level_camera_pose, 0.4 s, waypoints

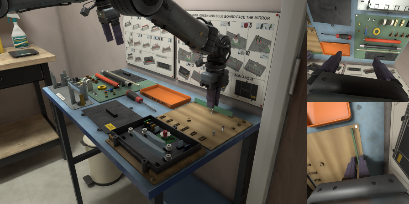R 204 358 760, 0 100 0, 78 0 62, 12. L -164 150 957, 16 98 10, -53 0 85, 94. Base. Camera 385, -1 41 91, 100 3 0
R551589440500600500578500562012 L459537489516598510447500585094 B500500500

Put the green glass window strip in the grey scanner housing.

R551591440500600500578500562000
